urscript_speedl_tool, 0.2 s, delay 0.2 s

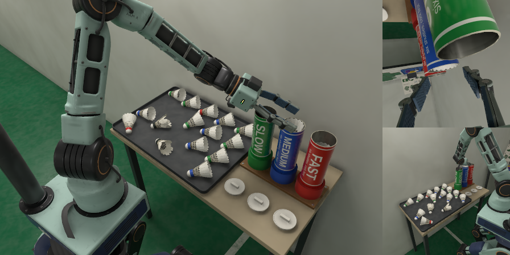R 259 574 681, 85 44 -30, 33 0 94, 76. Camera 845, -4 66 75, 100 6 0

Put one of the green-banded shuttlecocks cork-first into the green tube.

speedl(in_tool([-0.036, 0.005, -0.038, 0.00, 0.00, 0.00]), a=5)
rq_move(114)
